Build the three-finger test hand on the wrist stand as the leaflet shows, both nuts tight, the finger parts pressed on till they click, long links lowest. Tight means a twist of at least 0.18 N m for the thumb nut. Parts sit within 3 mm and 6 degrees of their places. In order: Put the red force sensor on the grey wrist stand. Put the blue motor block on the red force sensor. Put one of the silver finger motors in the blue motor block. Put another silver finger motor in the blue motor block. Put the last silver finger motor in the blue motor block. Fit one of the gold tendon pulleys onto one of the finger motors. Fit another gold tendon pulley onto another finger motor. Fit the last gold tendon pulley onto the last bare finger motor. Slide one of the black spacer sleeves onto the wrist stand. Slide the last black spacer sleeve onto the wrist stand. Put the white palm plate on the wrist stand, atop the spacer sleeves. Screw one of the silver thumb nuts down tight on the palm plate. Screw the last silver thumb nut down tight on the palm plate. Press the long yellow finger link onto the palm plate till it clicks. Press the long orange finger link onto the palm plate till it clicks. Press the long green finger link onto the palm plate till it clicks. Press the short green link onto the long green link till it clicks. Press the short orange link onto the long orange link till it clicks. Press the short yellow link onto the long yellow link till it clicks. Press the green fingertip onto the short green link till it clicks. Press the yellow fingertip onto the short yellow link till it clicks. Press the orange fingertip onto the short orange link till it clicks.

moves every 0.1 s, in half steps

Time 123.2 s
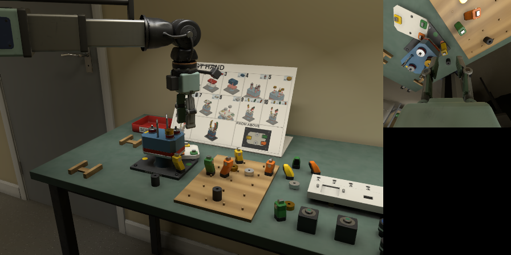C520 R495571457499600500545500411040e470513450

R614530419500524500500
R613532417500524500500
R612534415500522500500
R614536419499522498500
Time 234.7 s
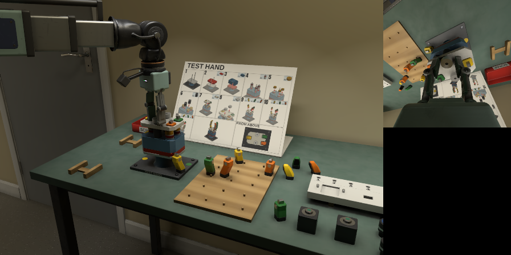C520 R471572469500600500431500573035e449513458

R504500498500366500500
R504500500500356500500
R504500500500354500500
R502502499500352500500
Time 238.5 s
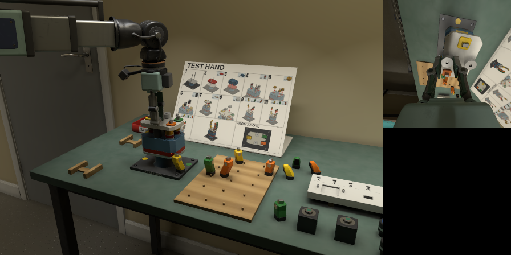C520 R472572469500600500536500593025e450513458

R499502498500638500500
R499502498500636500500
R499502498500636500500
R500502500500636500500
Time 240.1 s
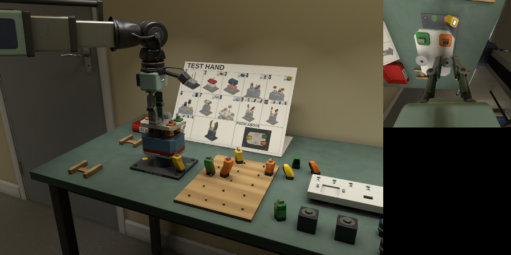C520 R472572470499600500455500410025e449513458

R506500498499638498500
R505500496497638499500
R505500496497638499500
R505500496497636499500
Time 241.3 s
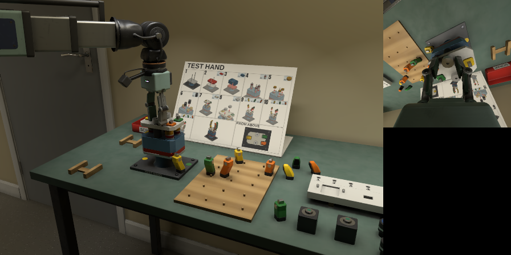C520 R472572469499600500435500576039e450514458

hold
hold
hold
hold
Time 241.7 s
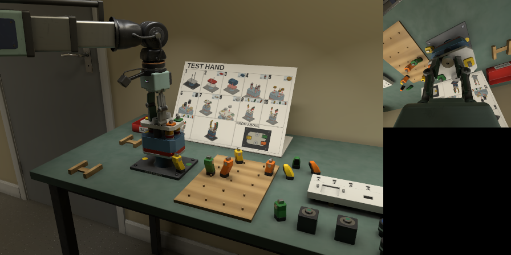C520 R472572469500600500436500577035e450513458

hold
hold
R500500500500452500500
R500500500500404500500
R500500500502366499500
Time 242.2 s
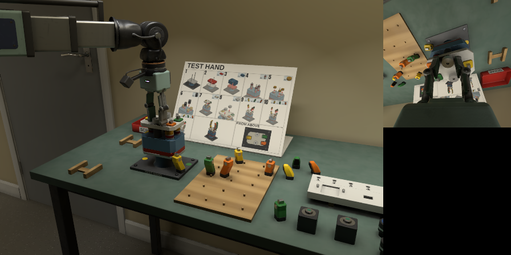C520 R472572469500600500420500560035e449513458

R500500500502356499500
R497500499500354500500
R497500499500352500500
R498500501500352500500
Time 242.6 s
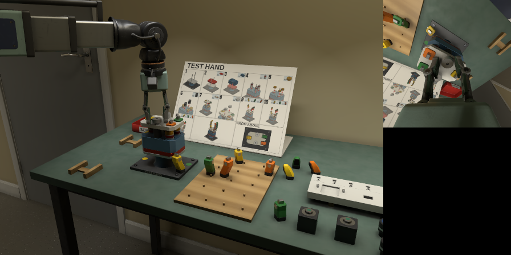C520 R472572469500600500402501479035e449513458

R501500502500352500500
R501498502500354500500
R500498500500354500500
R498500501500352500500
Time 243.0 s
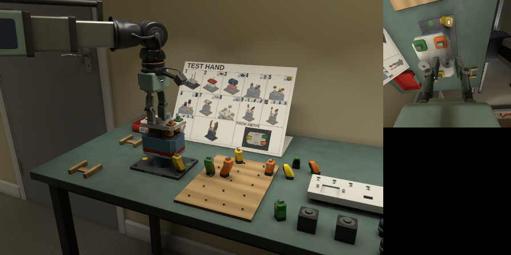C520 R472572470500600501453501412035e449513458

R498502501502352499500
R500502500502352499500
R500502500500354500500
R502500499500354500500
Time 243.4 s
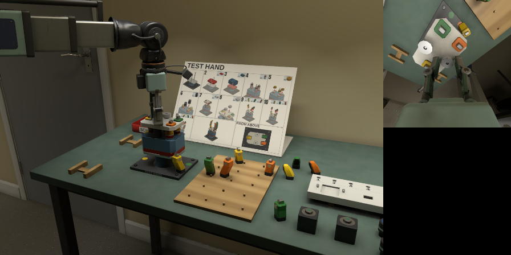C520 R472572470499600501537501407035e450514457

R500500500500352500500
R502500499500352500500
R500500500502352499500
R500500500502354499500
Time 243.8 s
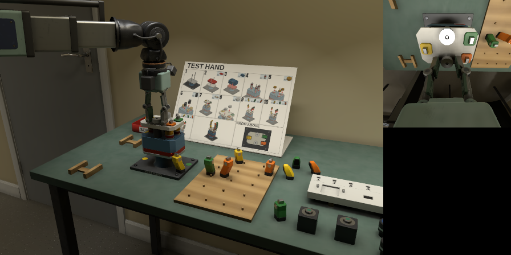C520 R472572470499600500595501469035e450514458

R500498500502354499500
R500498500499352498500
R500500500499352498500
R498500501500352500500
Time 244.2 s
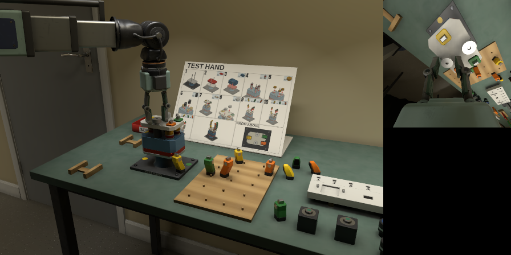C520 R471572470499600500585501553035e450513458

R498500501502354499500
R501500502502352499500
R503500501502358499500
R503500501500384500500
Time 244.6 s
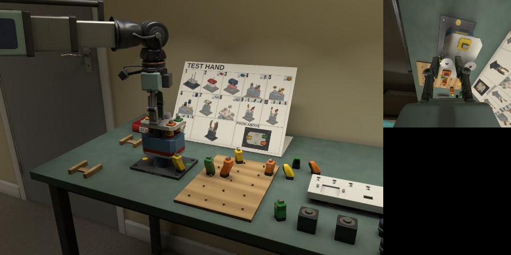C520 R471572470500600500515500599035e450513458

R502500499500416500465
R500500500500452500500
hold
hold
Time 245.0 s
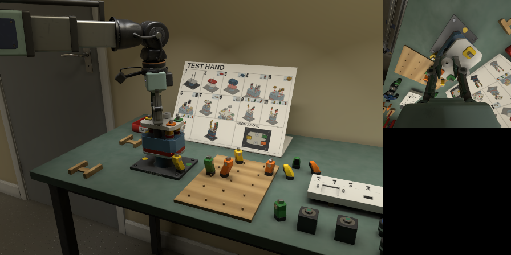C520 R472572469500600500477500597024e450513459

hold
hold
R500500500500542500500
R500500500500584500500
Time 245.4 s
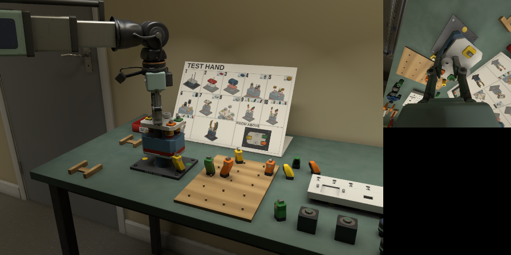C520 R472572469500600500488500599024e450513459

R498500501499614498500
R498500501499622498500
R498500501499624498500
R498500501500626500500
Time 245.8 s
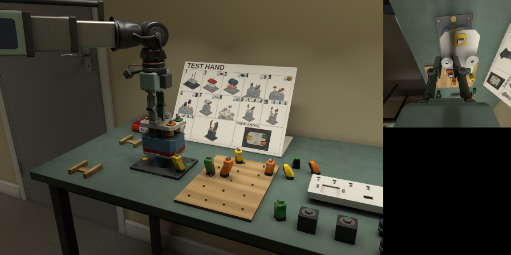C520 R472572469500600500556500583024e450513458

R498498501500626500500
R498498501500626500500
R498498501500626500500
R499498503500626500500
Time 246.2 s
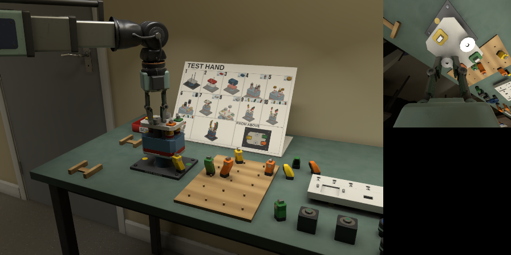C520 R471572469500600500597500523024e450513458

R499498503498626501500
R499498503498622501500
R501498502498604501500
R501498502500582500500
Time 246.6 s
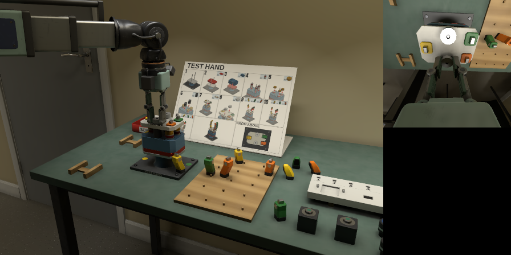C520 R471572470499600499590500456024e450513458

R501498502499566498500
R501498502499560498500
R501498502499560498500
R501498502499560498500
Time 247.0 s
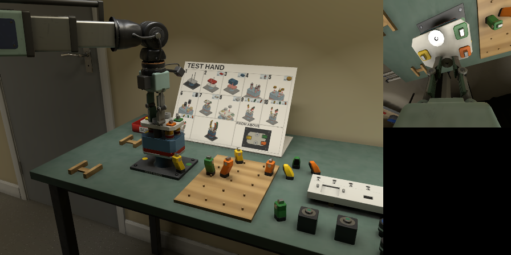C520 R471572470499600499568500427024e450513458

R503498501499558498500
R503498501499558498500
R503498501499558498500
R503500501499558498500
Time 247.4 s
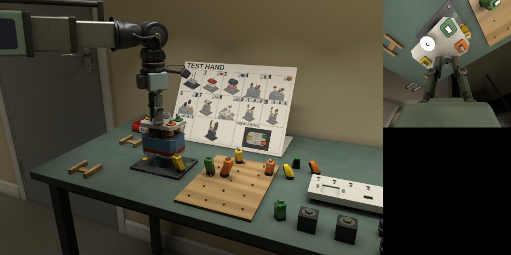C520 R472572470499600500539500408024e450513458

R503498501499558498500
R503498501499558498500
R503498501499548498500
R502498499497534499500
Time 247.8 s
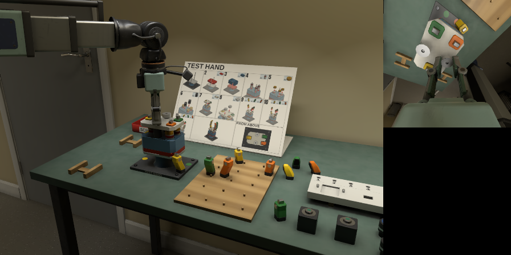C520 R472572470499600500509500400024e450513458

R502498499497524499500
R502498499497520499500
R502498499499520498500
R500500500500496500500
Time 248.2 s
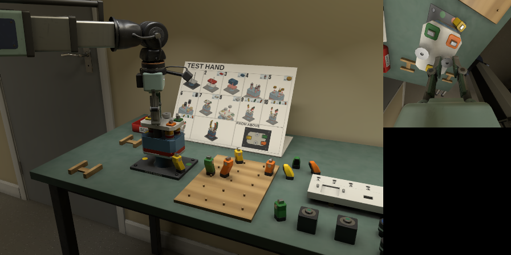C520 R472572470499600500498500400024e449513458

hold
hold
hold
hold
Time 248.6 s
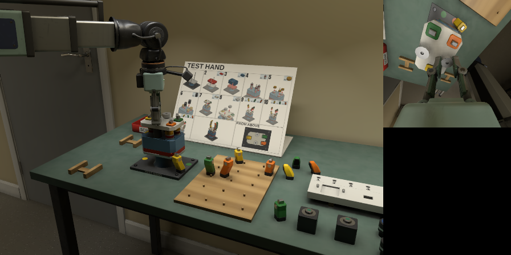C520 R472572470499600500503500400024e449513458

R500500500500528500500
R500500500500554500500
R500500500500554500500
hold
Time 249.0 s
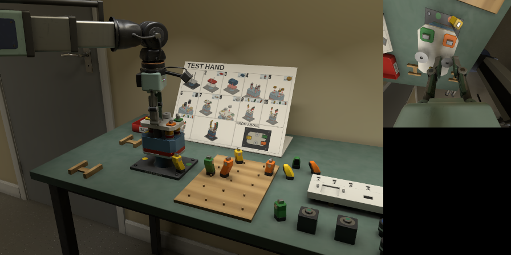C520 R472572470499600500480500402024e449513458

hold
hold
hold
R499500498500504500515
R499500498500502500511
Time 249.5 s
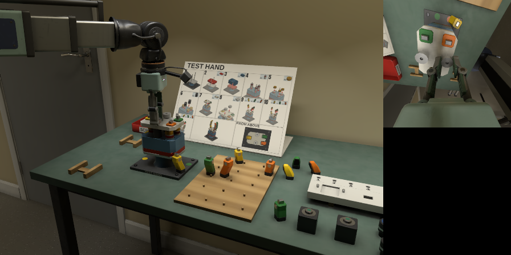C520 R472572470499600500477500403024e449513458

hold
R500500500500502500500
hold
hold
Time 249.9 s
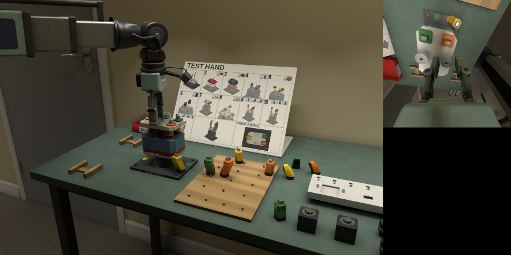C520 R472572470499600500476500403035e449513458

R500500500
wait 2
R499460503500494500500
R500418504501482502500
R499384509505448502500
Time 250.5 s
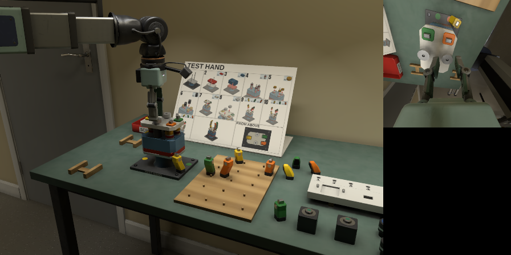C520 R472566470499600500480500402035e449509458

R500376506509414505500
R511388495510388504500
R528406478512380504500
R548436459514378503500
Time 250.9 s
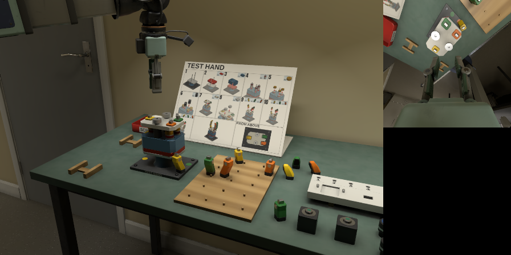C520 R473547470496600504535505406035e453493456

R563466448516380502500
R563504448517384500500
R555536454519386499500
R539568463520384496500
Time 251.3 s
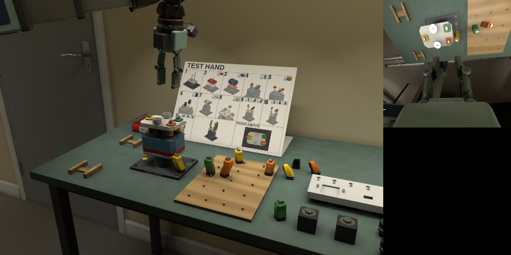C520 R483545461491599509586513451035e465491447

R527590470522380495500
R513610480523380493500
R504620488524380490500
R498626494526382489500
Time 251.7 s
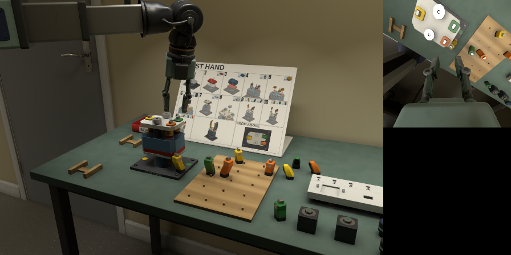C520 R486562457485598514597512521035e471507441

R497624499526390489500
R499610503520418492500
R501592502512452493500
R501566502505478496500
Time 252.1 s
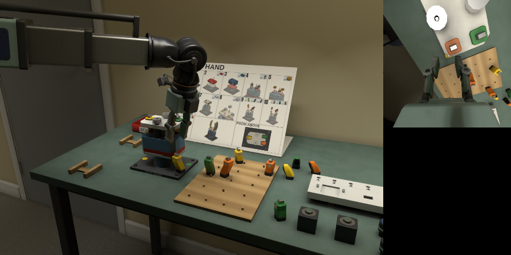C520 R486582457482597518573501568035e473524440

R501546502
R501526502
R501512502
hold
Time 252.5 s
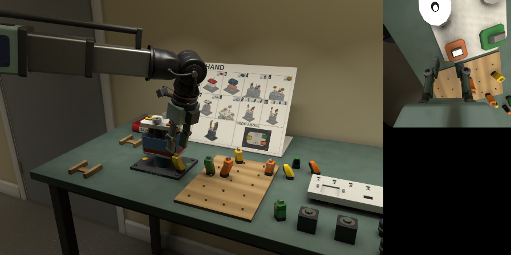C520 R486588457482597518571500570035e473529440

hold
R502522499502500499500
R503542497
R503550497
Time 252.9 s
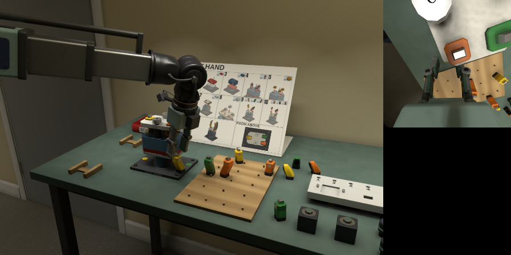C520 R486592457482597519571500570035e473532440

R504540498
R502522499500502500500
R502510499
hold
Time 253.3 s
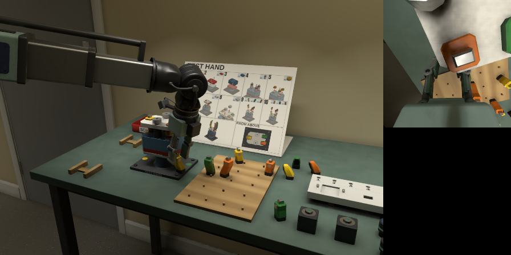C520 R486596457482597519572500570035e473536440

R500502500500500500465
R500500500
hold
hold
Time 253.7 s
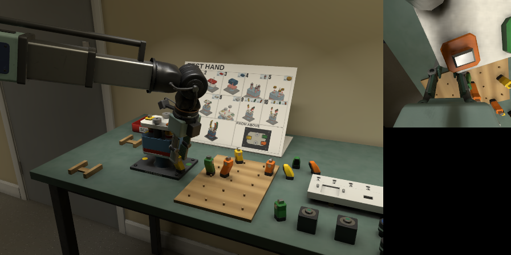C520 R487596457482597519571500570020e474536440

hold
hold
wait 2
R506472498
R511438495
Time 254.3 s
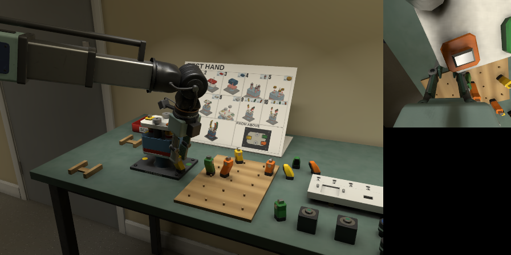C520 R487596457482597519571500570020e474536440

R516398491
R518376491500502500500
R516364496500506500500
R510362503500512500500
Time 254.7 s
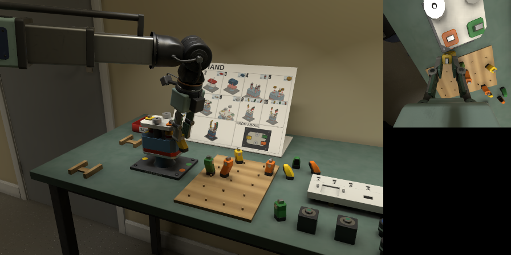C520 R490576455483597519572499569020e476519438

R500368506498520501500
R491380510497526499500
R472396522496540500500
R453414534495552498500
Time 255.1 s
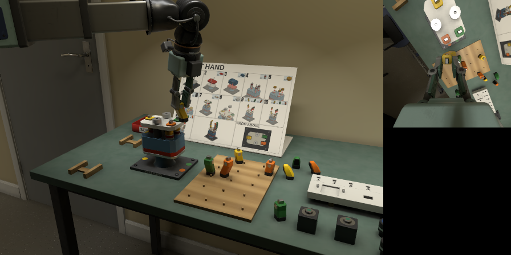C520 R489555457486597520582500558020e473501439

R436438550495570498500
R423464561497582497500
R415494571501594497500
R410516576504598498500
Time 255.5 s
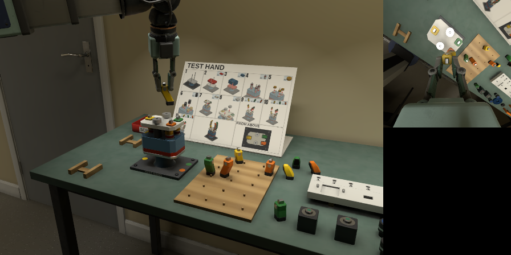C520 R477547467497598521599499516020e455494446

R412536575506602500500
R420546569509596501500
R442540549509572501500
R465526530506542500500
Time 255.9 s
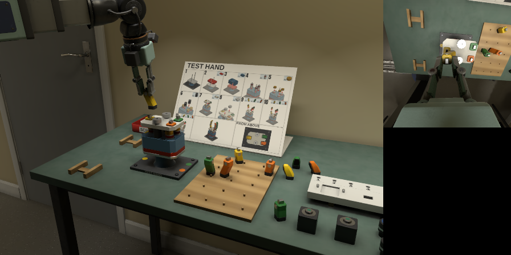C520 R463554479510597522592499462020e436500454

hold
hold
hold
hold
R499504498
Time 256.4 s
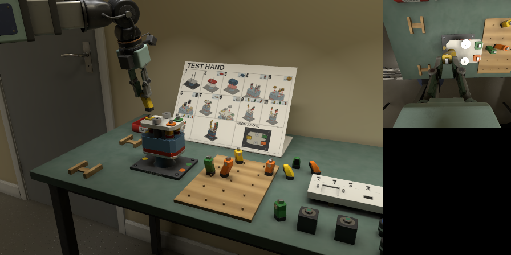C520 R461555480512597523589500455020e433501455

R499508498
R499512498
R499514498
R499516498
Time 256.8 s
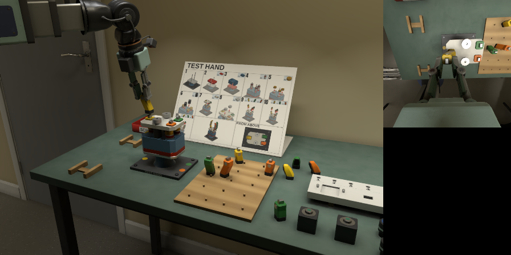C520 R461557480512597523589500455020e433503454

R499514498
R500514500
R500514500
R500516500
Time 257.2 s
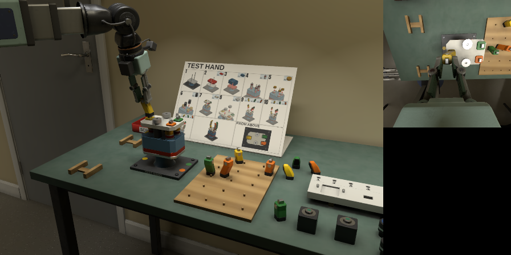C520 R461560480512596524589500455020e433505454

R501518497
R501514497
R501512497
hold
hold
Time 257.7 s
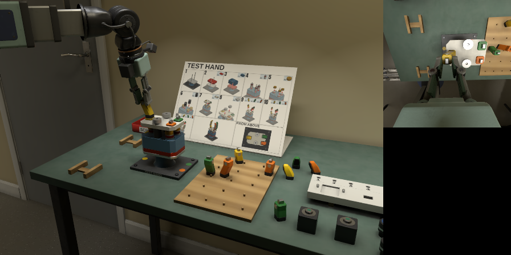C520 R461561480512596524589500455020e433506454

R501506497
R501504497498500501514
R501502497498500501508
hold
hold
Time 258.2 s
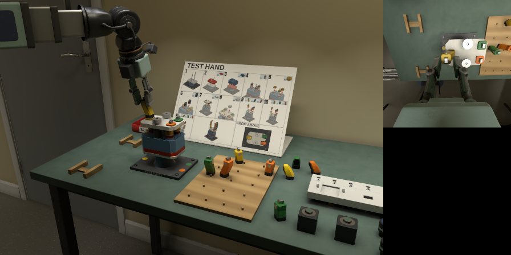C520 R461561480512597523589500455028e433506454

hold
hold
R500462500500504500500
R505430496499514503508
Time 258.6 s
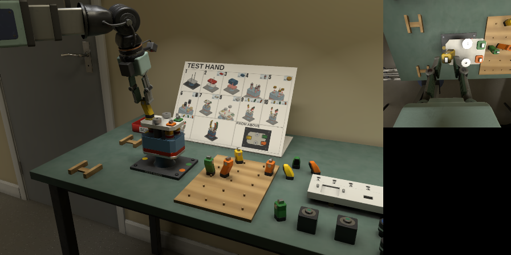C520 R461558480512597523589500454028e433505454

R530432483500540511500
R563462468499570520500
R597500452498594527500
R617524444496606528500
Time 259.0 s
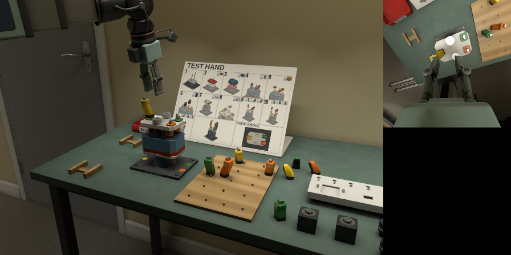C520 R472552474509598518562509422036e442498453

R623536441495610526500
R624542445494610522500
R623540446492610518500
R621540447492608516500
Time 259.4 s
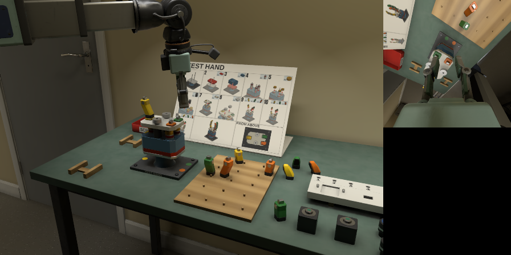C520 R494559464505599510501510401036e464502450

R617540448491604515500
R610546451492596512500
R593556458493582509500
R574566465491568506500
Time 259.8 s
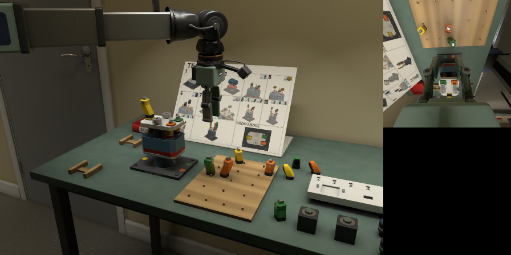C520 R512567456501600504448504414036e485509447

R555574476493554503500
R541582483494540502500
R528580489496526502500
R518574491498516501500
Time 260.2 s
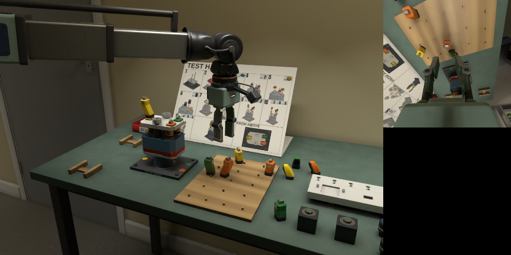C520 R519581453500600500430500429036e494520446

R509560494
R504544498
R500526500
R500512500
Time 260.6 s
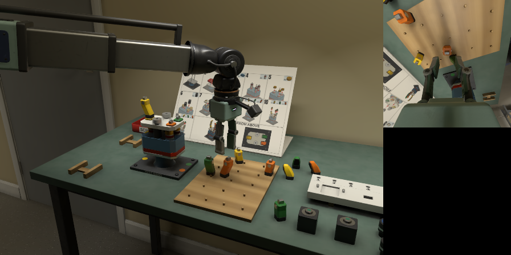C520 R519588453500600500428500430036e495528446

hold
hold
R501518497
R500534494
R500552494
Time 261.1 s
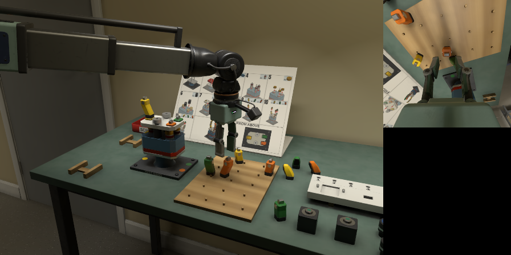C520 R519591452500600500428500430036e495530446

R499560498
R498564501
R501564502
R501552502
